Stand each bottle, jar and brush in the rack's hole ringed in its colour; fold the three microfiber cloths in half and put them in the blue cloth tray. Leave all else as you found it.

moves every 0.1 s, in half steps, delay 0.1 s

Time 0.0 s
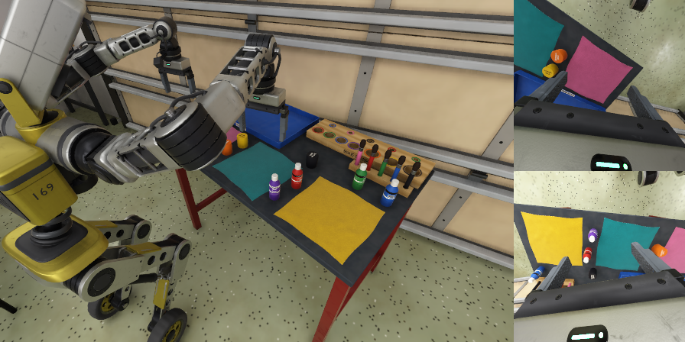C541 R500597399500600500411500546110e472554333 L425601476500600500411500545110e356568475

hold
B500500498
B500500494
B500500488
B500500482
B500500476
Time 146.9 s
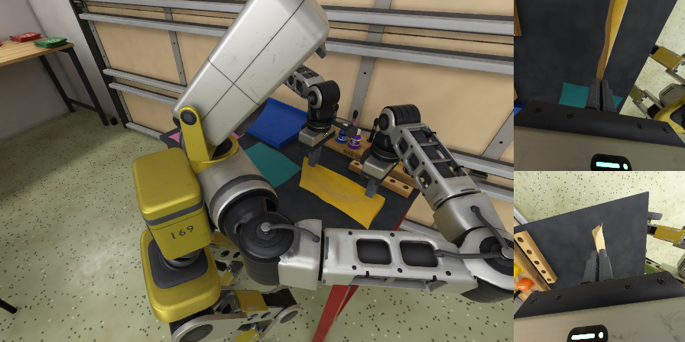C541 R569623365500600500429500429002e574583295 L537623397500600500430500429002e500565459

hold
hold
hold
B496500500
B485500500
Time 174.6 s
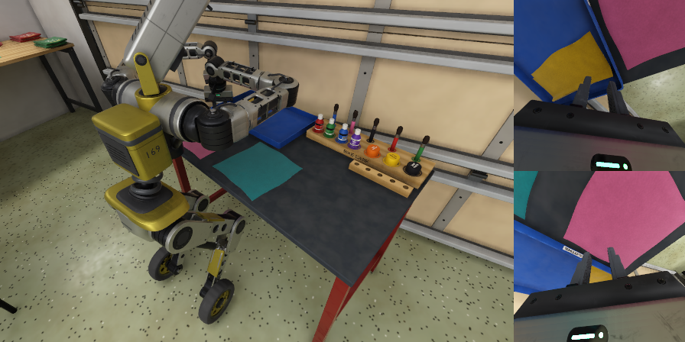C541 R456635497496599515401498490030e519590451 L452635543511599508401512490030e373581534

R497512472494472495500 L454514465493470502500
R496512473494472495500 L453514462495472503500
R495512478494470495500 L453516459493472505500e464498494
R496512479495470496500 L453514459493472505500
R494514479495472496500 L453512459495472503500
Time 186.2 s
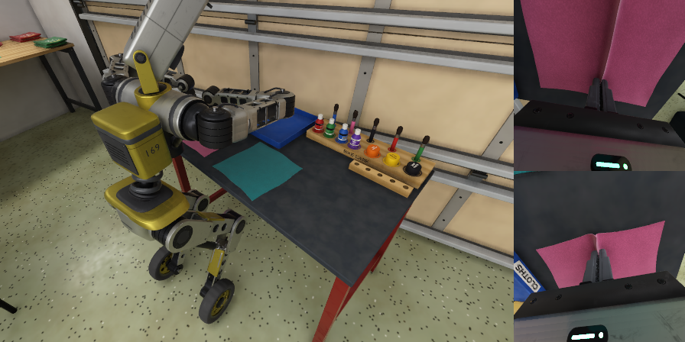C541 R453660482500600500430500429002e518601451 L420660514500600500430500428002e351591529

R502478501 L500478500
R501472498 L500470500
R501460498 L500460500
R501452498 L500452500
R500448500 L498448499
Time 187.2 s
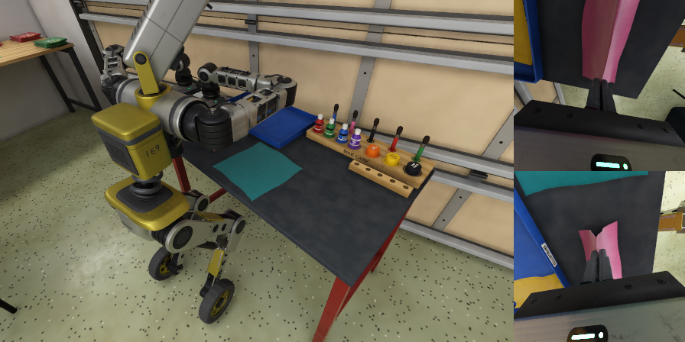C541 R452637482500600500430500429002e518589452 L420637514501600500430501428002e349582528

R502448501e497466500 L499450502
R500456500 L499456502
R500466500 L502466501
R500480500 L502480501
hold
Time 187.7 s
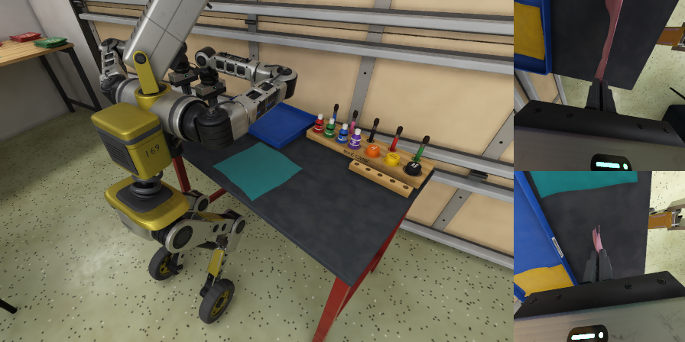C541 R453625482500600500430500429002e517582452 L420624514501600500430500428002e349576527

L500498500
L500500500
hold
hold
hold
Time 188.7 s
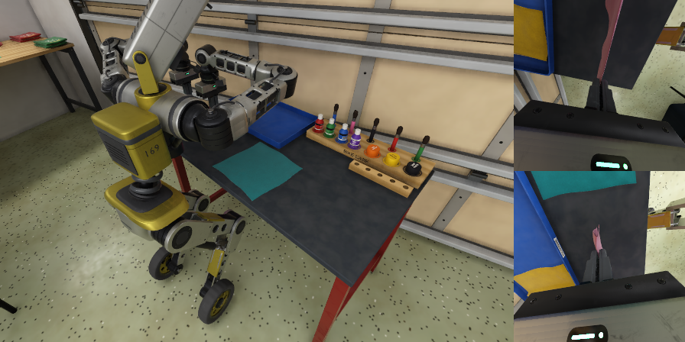C541 R454624481500600500429500430002e518581450 L422623514501600500429500430002e352576529

B500500441
R501500498500502500500 B500500441
B500500447
B500500460
B500500479
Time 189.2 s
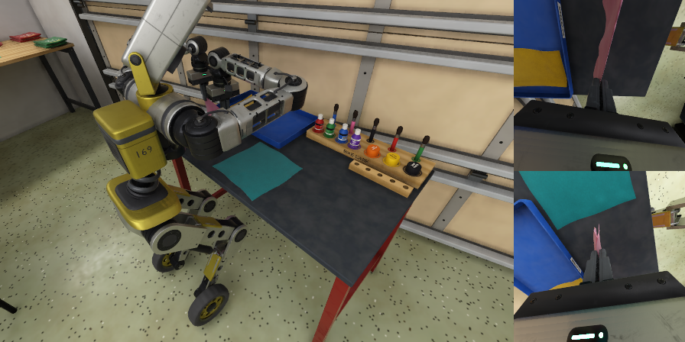C541 R467624472500600500415500448002e523581426 L443623510500600500415500447002e379576541

R499500502
L497500500
hold
hold
hold
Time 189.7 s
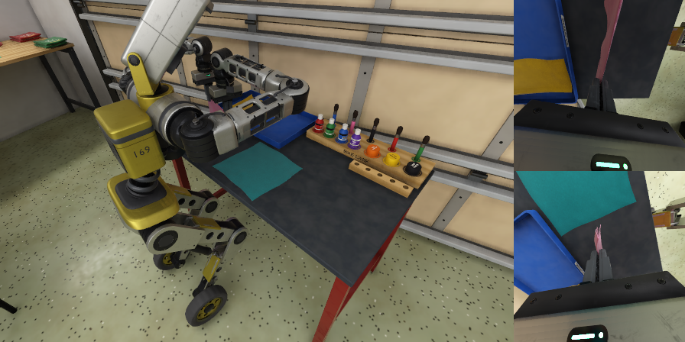C541 R468624471500600500414500450002e523581425 L445623510500600500414500449002e380576541

hold
hold
hold
hold
hold
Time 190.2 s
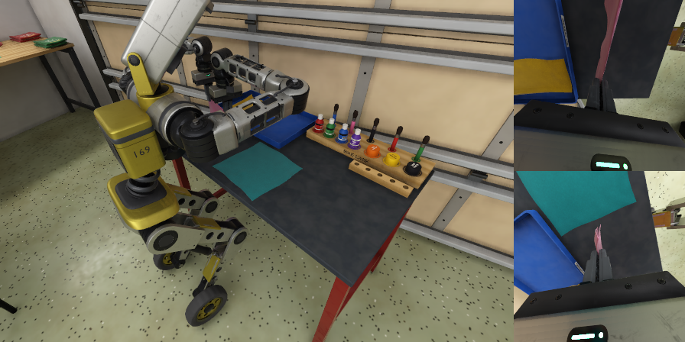C541 R468624471500600500414500450002e523581425 L445623510500600500414500449002e380576541

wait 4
R506500502500502500500 L511500506500502500500
R513498503500504500500 L522500510501506498500
R519498505503510500500 L536500516501512496500
R524498509504516501500 L546500522501516496500
R530498514504520501500 L560500528502520494500
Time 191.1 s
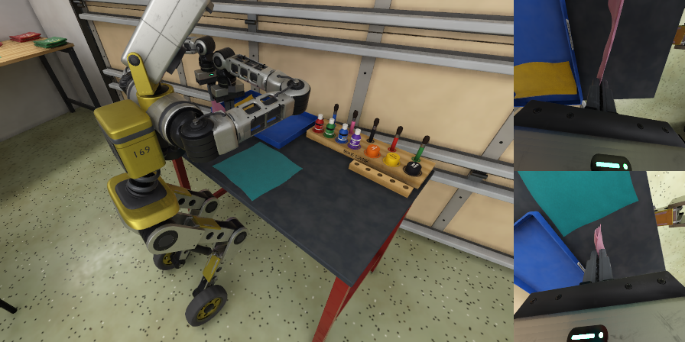C541 R470623471500600501412500453002e524581424 L449623512502600500412502453002e383576541

R537498517504524501500 L572498532503524493500
R543496520506528502500 L580496534502528491500
R545494521506532502500 L588498535502530491500e557496497
R545496524506532502500 L592498536503530490500e559494494
R544498525507532503500 L593496534506530489500
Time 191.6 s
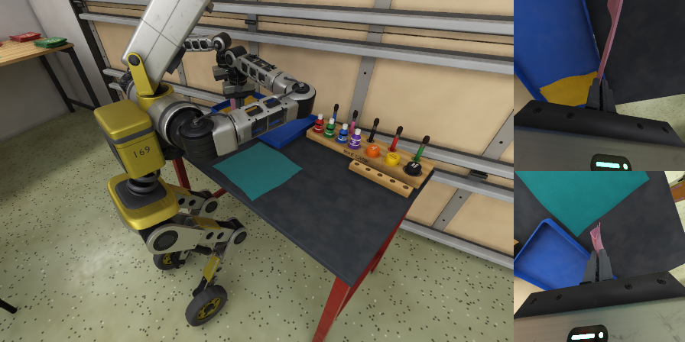C541 R480622476499600506403500475002e527582419 L469622520508600500404508474002e396576541

R543498527506532505500 L593498532506530489500
R538498526506530505500 L591498527506530489500
R534500525505530504500 L585502525506530489500
R531502522505530504500 L579502520506530492500
R526506519505530504500 L573504515506528492500
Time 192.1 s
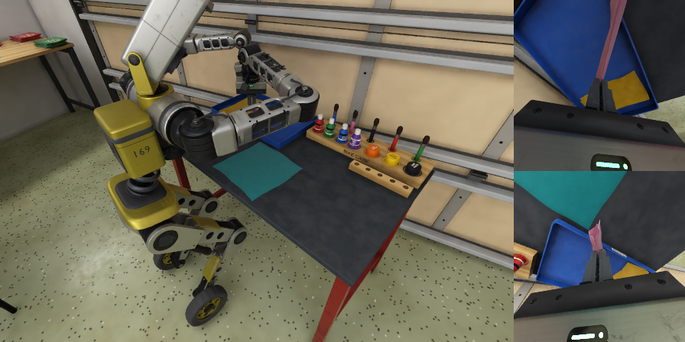C541 R491622483498599512400497504002e528583416 L493622528516599501401516503002e413576538

R523508519506530505500 L568504511508528491500
R520508519505530507500 L564506510508528491500
R518506519503530505500 L561508508508528493500
R516506518503528505500 L560510505508528493500
R515508520505528507500 L560508502509528492500
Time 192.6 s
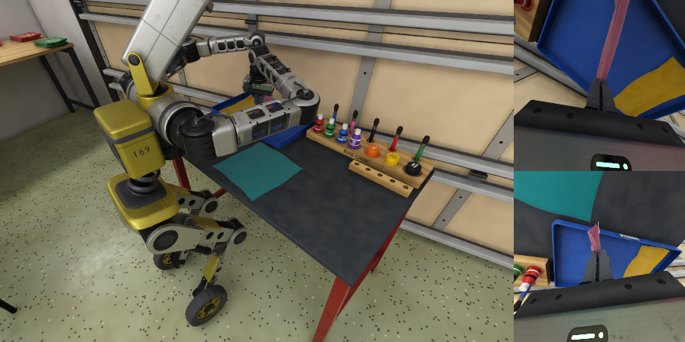C541 R497624489497599517406491532002e529585416 L512624531523597501407522530002e427578532

R516508521505530507500 L558508501509526492500
R516506521503530505500 L557510503509526492500
R518506522503528505500e499498502 L556508501509526495500
R517506524505526507500 L553504502509526495500
R518504522505524507500 L550504499509524492500
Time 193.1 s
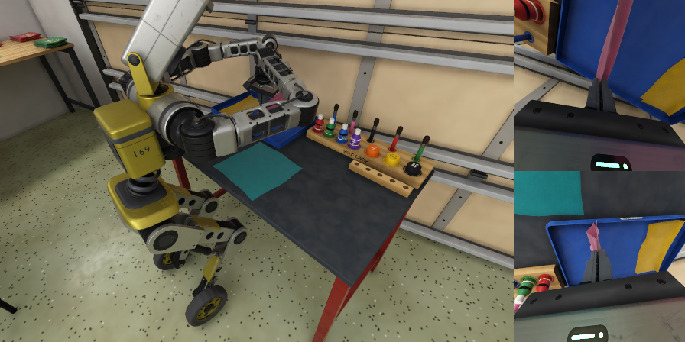C541 R502626494496598521418485555002e528586416 L527626532529596502419523554002e440581524

R516504518503522505500 L541504500508520493500
R510502510502514504500 L524502499505510497500
L508500499
L500500503501500498500
hold
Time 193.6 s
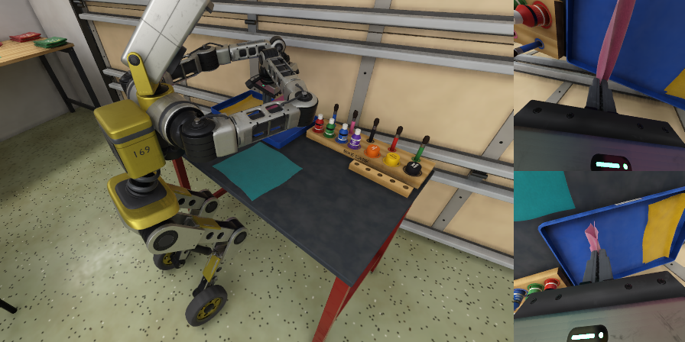C541 R505627498495597524428480567002e528587417 L536627532533594503428523566002e447582517

L500500500
hold
hold
R501510506499504502500 L507508501501504498500
R501518511500506503500 L513516503503508500500
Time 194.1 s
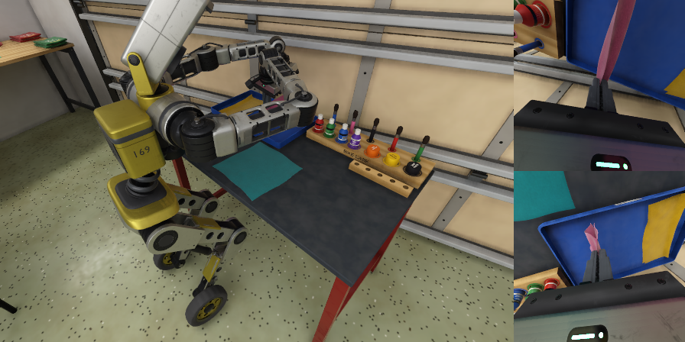C541 R505627498496597524428480567002e528587417 L536627532533594503428523566002e447582517

R498520512 L510520503503506500500
R495518506500502500500 L502518504
R493518505 L495518506
R492520507 L493518505
R491518508 L492516509
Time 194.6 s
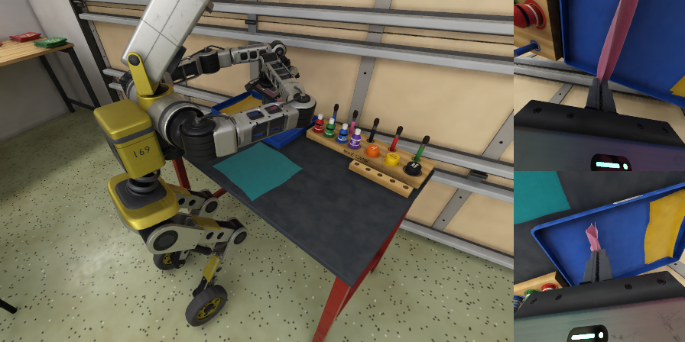C541 R504631501495597524431480569002e527590419 L537631533534594503431523569002e448584516

R488516511 L490516512
R486514514 L485514516
R482514516 L482514519
R479512519 L480512522
R479512519 L480514522
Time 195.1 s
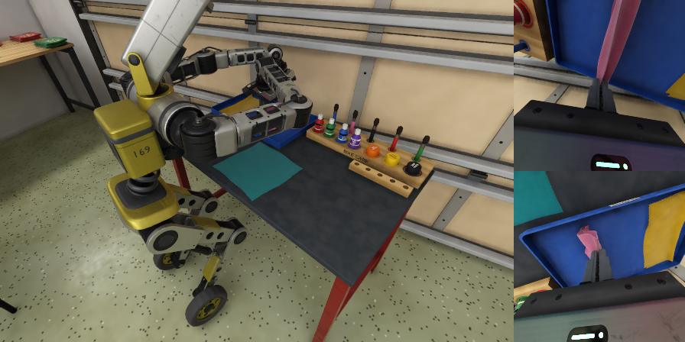C541 R501636504495597524431479569002e525592422 L533635536534594503431523569002e444586520

R479516519 L481516523
R479520519 L481520523
R478522518 L481522523
R479524519 L481526523
R479524519 L484528520
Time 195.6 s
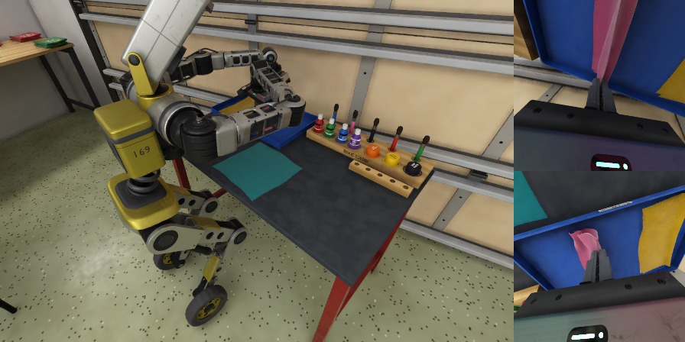C541 R495641510496597524431480569002e520595429 L527641542534594503431523569002e438590526

R479526516 L482526519
R481526518e485506516 L482526519
R481526520 L482526519
R479526519 L482526519
R479526516 L481526518
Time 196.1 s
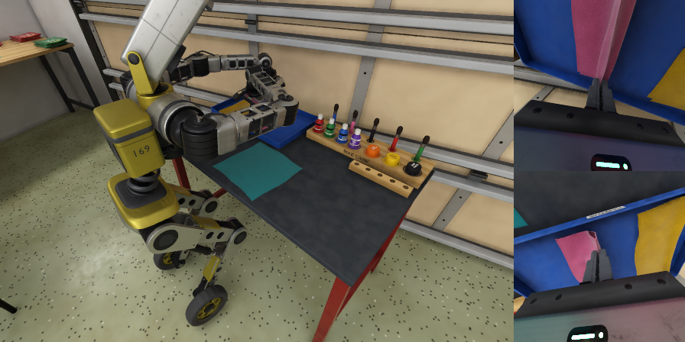C541 R491647515495597524431480569002e516596433 L523647547534594503431523569002e434592529

R481524518 L479522519
R481522518 L481520520
R481518518 L482518519
R482514516 L485514516
R482510516 L485510516
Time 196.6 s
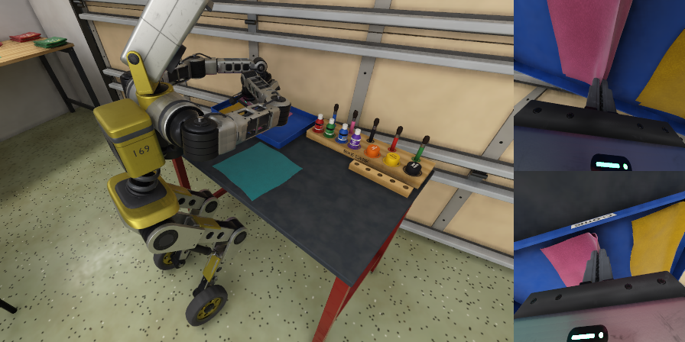C541 R486653519495597524431480569002e511600438 L518653552534594503431523569002e429595532

R483506517 L483506517
R482506516 L486506517
R483506515 L486506517
R487506513 L486506517
R486504511 L487504513
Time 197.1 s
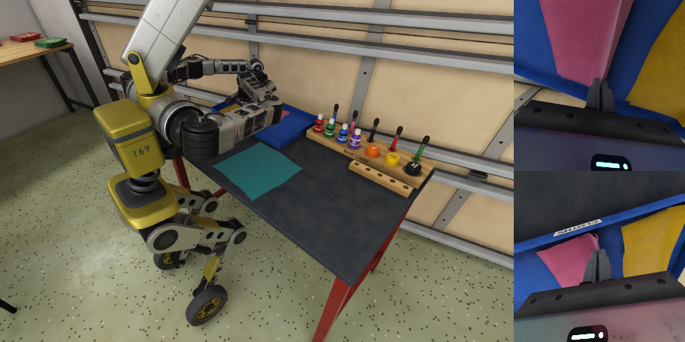C541 R481656524495597524431480569002e506601442 L513655556534594503431523569002e426596533

L494504508
R496502502
hold
hold
R498500499500500500524 L500500500500500500524
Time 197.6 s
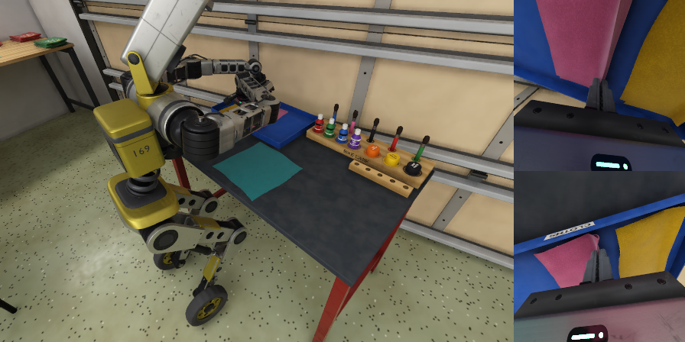C541 R479656526496597524431480569002e504601443 L512656558534594503431523569002e425596534

hold
hold
hold
hold
hold
hold
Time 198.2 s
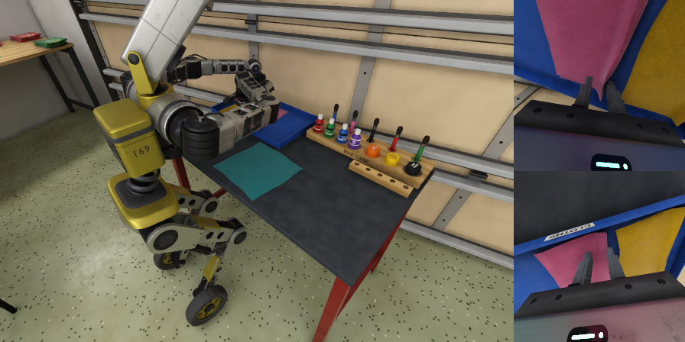C541 R479656525496597524431479569026e504601443 L512656558534594503431523569026e425596534

R499496504 L502500501503500503500
R495492506 L500500503506500505500
R492490507 L500500503507500508500
R492490507 L500500503508500509500
R492488507 L500500503509500508500
R491488505 L499500504509500508500
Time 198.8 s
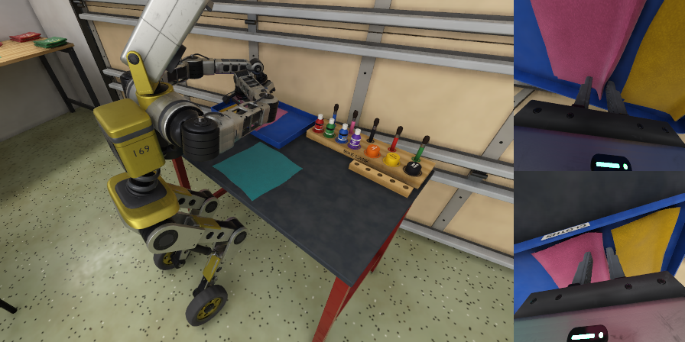C541 R478655527495597524431480569026e502600445 L512656558529595507430516570026e427595533

R493488502 L499500502508500509500
R493488499 L499498502510500510500
R491488498 L499500504510500510500
R491488498 L500500503508500509500
R491486498 L497500503508500506500
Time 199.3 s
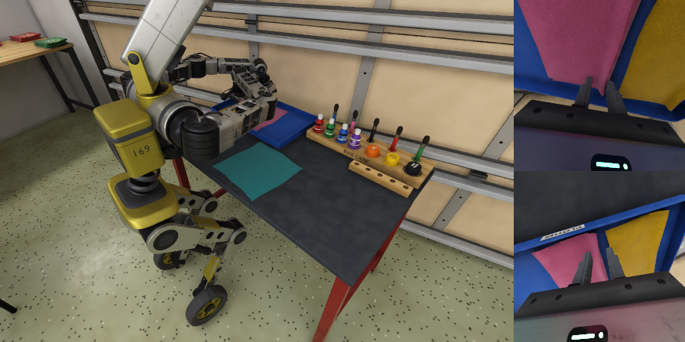C541 R476651527496597524431480569026e501598445 L511656559521597516429504570026e431594531

R491486498 L496500505508500506500
R490488500 L492500509
R491488498 L491502511
R490488497e502488501 L486502514
R490488497e502488501 L487502513
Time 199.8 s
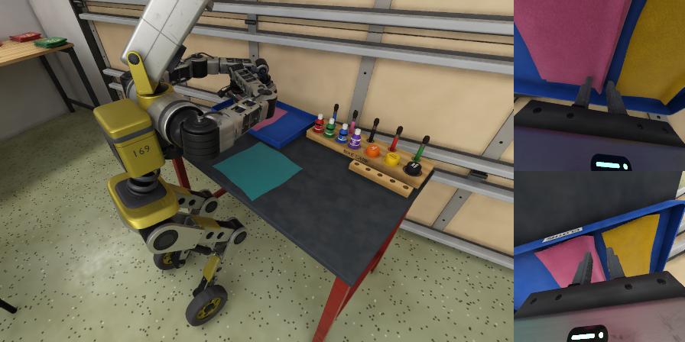C541 R473648527496597524431479569026e501597446 L510656561516597520429497570026e432593530

R491488498e500492500 L487500513
R491488498e499494502 L487500513
R491490498e499494502 L487500513
R491490498 L487498513
R491486498 L487484513
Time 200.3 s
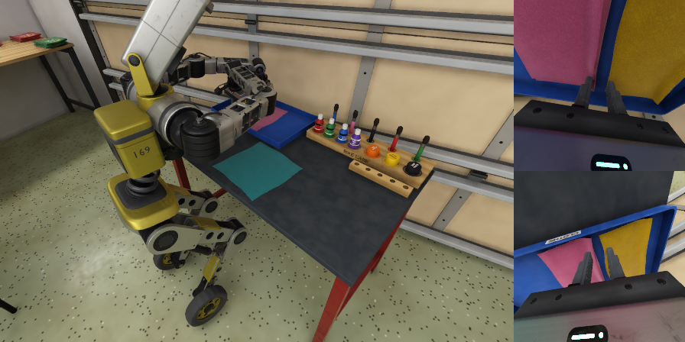C541 R471645526496597524431480569026e501595446 L506657565517597520429497570026e429594532

R491486498 L491472511
R491488498 L494470508
R493492497 L494474508502500501500
R497496497 L495486503
R500498500
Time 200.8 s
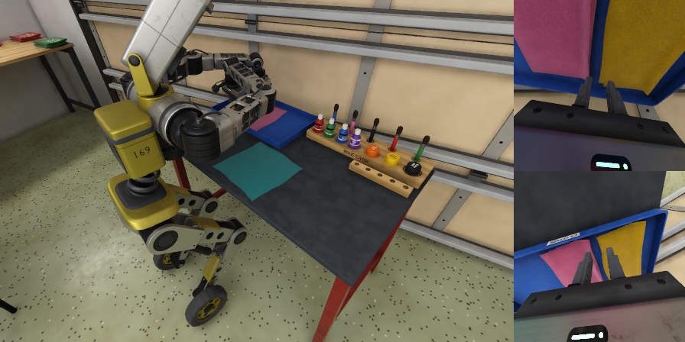C541 R468642525496597524431479569026e501593446 L504650568516596521429497570026e426591534

L500500500
hold
R501500498500500500526 L499500502500500500474
R502500494500498500500 L491502511498500499500
R505500491500496500500 L482502522497500497500
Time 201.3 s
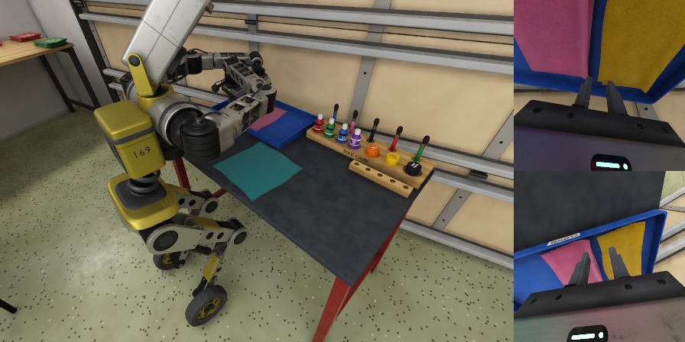C541 R469641525496597524430480569050e501593446 L503650568516597521429497570012e426591534

R507498485498494499500 L472506531495500496500
R509498479498492499500 L464508538495500496500
R511496473498490499500 L460510543494500495500
R512498469497488497500 L463510545497500495500
R516496464495484496500 L471514536498500496500
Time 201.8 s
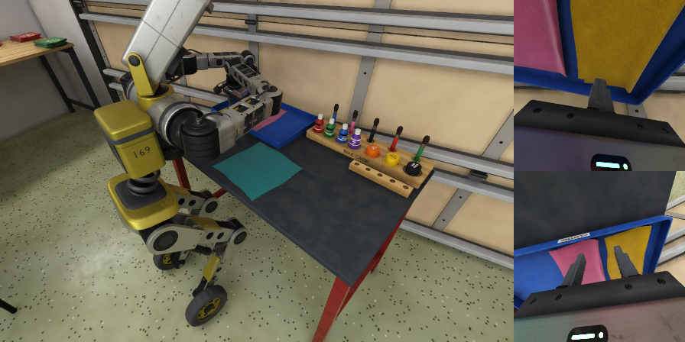C541 R471641520495597523425481564052e505593443 L495652577520597516429503570000e420592537

R518494458495484496500 L477516525
R520492457497484497500 L482518519
R518492455497482497500 L483516517
R518494458495482496500e530488470 L485512516
R518494458495484496500 L486508514
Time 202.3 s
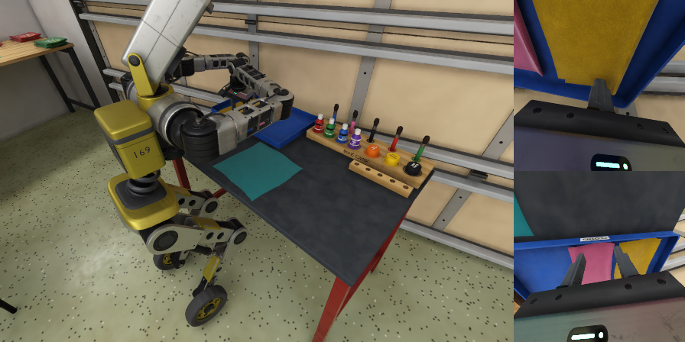C541 R476639508495598519416485552052e514593436 L489656584521596516429504571000e416595538

R518494458495484496500 L487504513
R518494458495484496500 L488504511
R518492458498482496500 L490500512
R518494458498482496500 L487498513
R518496458495484496500 L487498513
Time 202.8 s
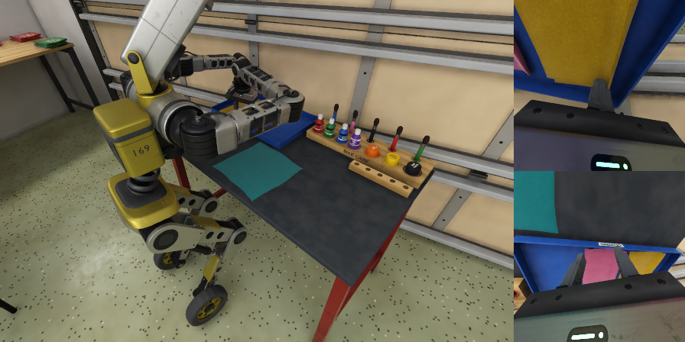C541 R481637497496599516408490538052e521591429 L486657587521596516429504571000e415595539

R517494457495484496500 L487500513
R517494457495484496500 L487500513
R518494458495484496500 L488498511
R518494458497482497500 L491488508
R518496458497482497500 L495476503
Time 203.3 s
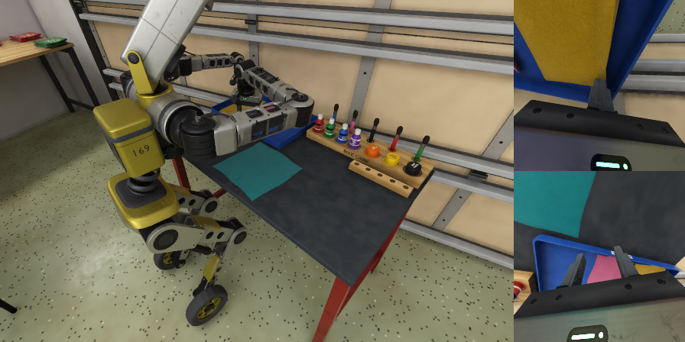C541 R486636486497599512403494524052e526590420 L482656590521596516429504570000e413595539

R518496458497484497500 L497466497
R517498460497484497500 L496462492499498502500
R516500459497482497500 L494458472497494503500
R514502460497484497500 L494460457496490505500
R510500475497490497500 L495476468
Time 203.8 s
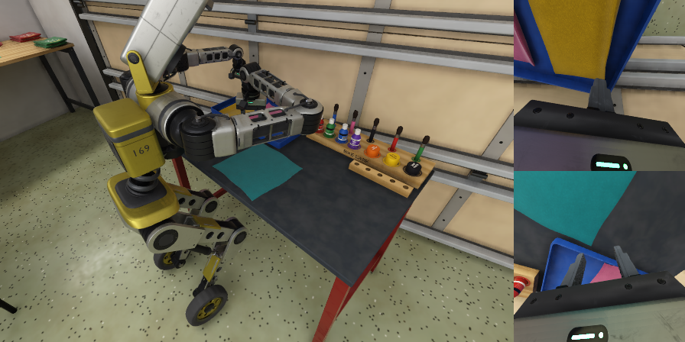C541 R490635475498600509400497507052e531590411 L481647586519597516427503568000e410590540

R505500491 L499492486
hold
L500500500
R500500497 L499496494498498499540
R507502485500494500500 L496478463496492502540
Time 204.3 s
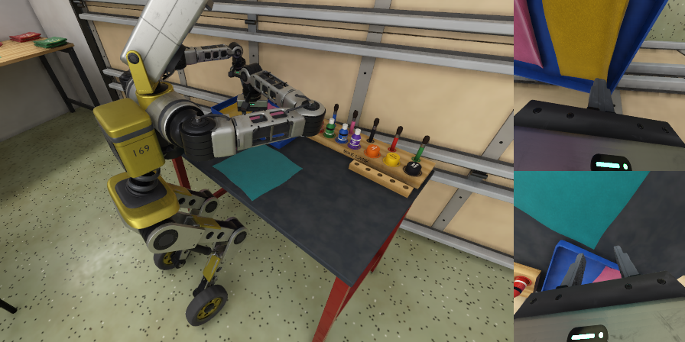C541 R491635472498600508400498505052e532590408 L481645583518597515426503567000e407588541

R515504469498486499500 L491458431495486503540
R516506459498482499500 L491456410493482505500
R513506459498482499500 L492466406493478505500
R511506460498482499500 L497480402493474505500
R513508459498482499500 L499492399492470504500
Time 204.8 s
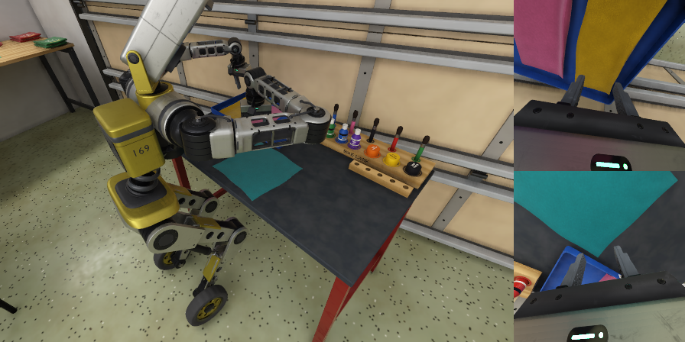C541 R495636463498600507400499491052e534591401 L479636563513598513416504554052e401584542

R514510460497484500500 L499502399493466502500
R514508460496484499500 L501506400494464501500
R513508459497482497500 L501508400494466501500
R514508457498482499500 L499508399493466502500
R514508460498482499500 L499510399493464502500
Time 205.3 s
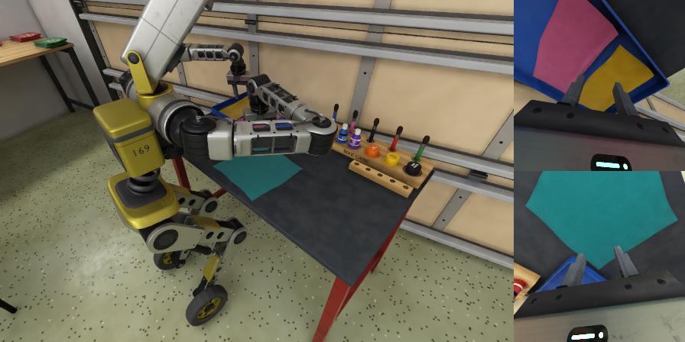C541 R498639452499600505403500475052e536592390 L479636537508599512403505525052e403583542

R513506462498482499500 L501510400494464501500e532494492
R513508462497484500500 L503510402494466501500
R514508460497484500500 L501510400494466501500
R516508461498482499500 L499512399493464499500
R514506460498482499500e495492452 L501510400493464499500
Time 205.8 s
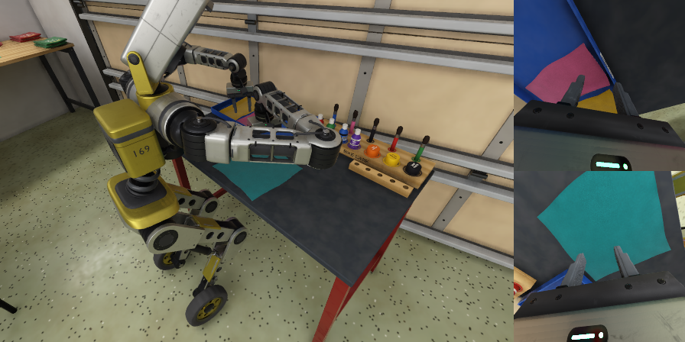C541 R502641442498600503409500460052e536593378 L479639510504600509400505493052e412582539

R516506459498484499500 L502508399494466501500
R516506459498484499500 L502506399494466501500
R514508460497482497500 L502508399494464501500
R513506462497482497500 L502510399494464501500
R512506463497484500500 L502510399494466501500
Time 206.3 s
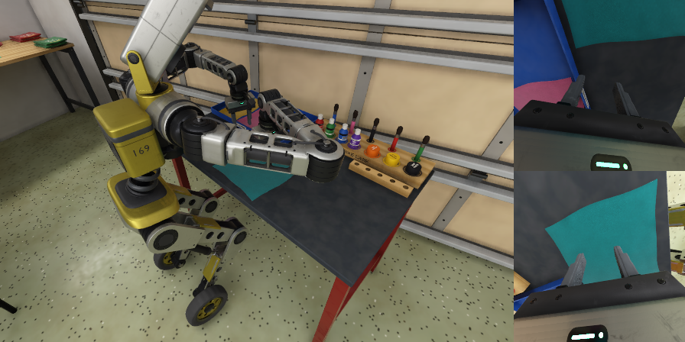C541 R506643431499600501417500445052e534592365 L480641482502600505408503461052e427583533

R511506468497488500500 L504510400494468501500
R510504475498490499500 L504510416494470501500
R508504481498492499500 L503508433494474501500
R505502484500494500500 L502504453497482500500
R504502488500496500500 L500502469498490499500
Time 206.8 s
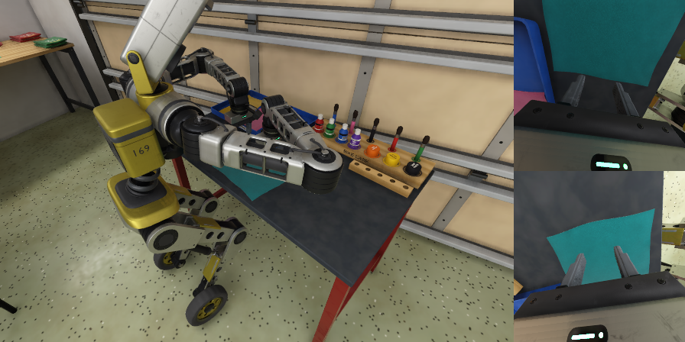C541 R509644424500600500423500437052e531592356 L480644460500600501422500438052e442586522

L500500484498494499500
hold
R500500500
hold
R500502500 L499502502
R498512499 L499514502
R498526499 L500526500
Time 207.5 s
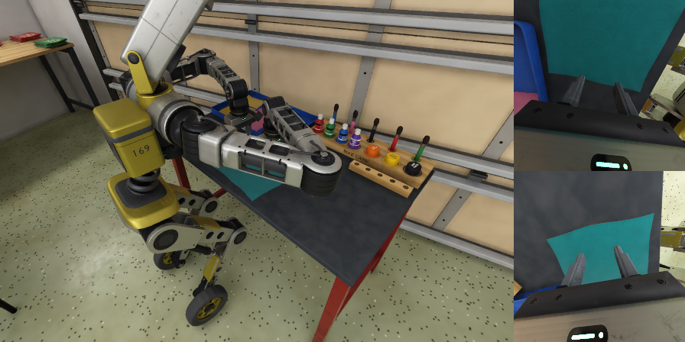C541 R509644422500600500423500436052e530592354 L480644457501600500424500435052e445587520

R498538499500498500500 L500538500
R499546502 L497546500
R499548502 L497548500
R497544500 L500544500
R498534499 L500532500
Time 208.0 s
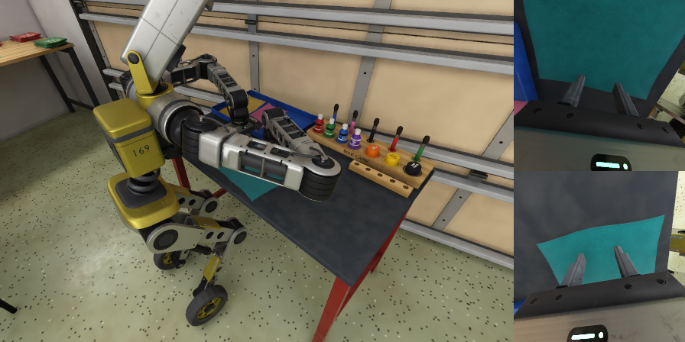C541 R509654422500600500424500435052e530596354 L480654457500600500424500435052e445592519

R500524500 L498522499
R500516500 L500516500
R503512500 L500514503
R503512500 L500512503
R500512500 L500510500
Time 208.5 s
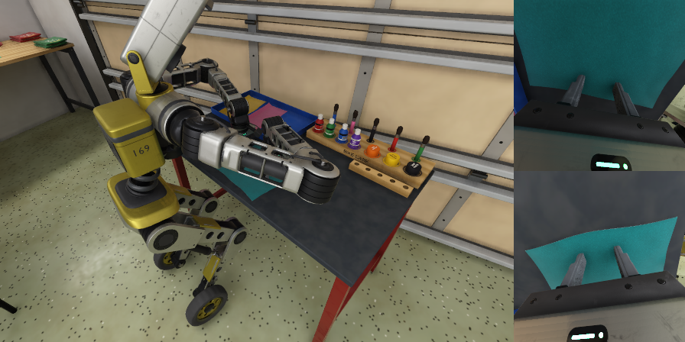C541 R509661422500600500424500435052e529599354 L480661457500600500424500435052e444595519

L500508500
hold
hold
R499508502500500500497 L500508500500500500497
R499508502500500500496 L500508500500500500508
L500508500500500500508
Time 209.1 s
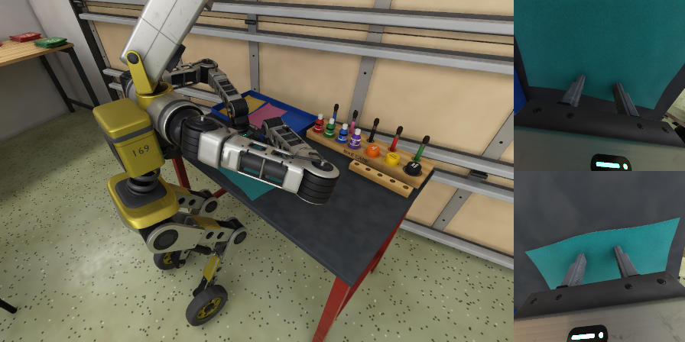C541 R509661422500600500424500435050e530599354 L480661457500600500424500435051e445595519

R500508500502500501497
L502508501500500500508
R500508500500502500497
L502508501500500500508
R500508500500500500497
